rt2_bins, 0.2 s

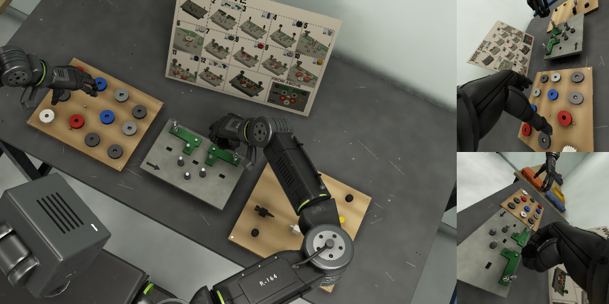R 522 -96 146, -1 2 -100, 10 100 2, 23, tips 12 22 104, 20 57 105, 4 58 105, -8 36 47, -18 35 43. L 450 281 144, 0 0 -100, -71 71 0, 81, tips 13 10 103, 18 -89 104, 3 -90 105, -11 -90 102, -24 -88 86. Base. Camera 34 -251 1396, 35 10 -93, 46 -89 8

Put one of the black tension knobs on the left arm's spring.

0 131 162 127 127 128 141 228 128 128 128 128 128 128 128 128 128 128 128 128 128 128 128 128 128 128 128 128 128 0 128 128 128 128 128 128 128 128 128 128 128 128 128 128 128 128 128 128
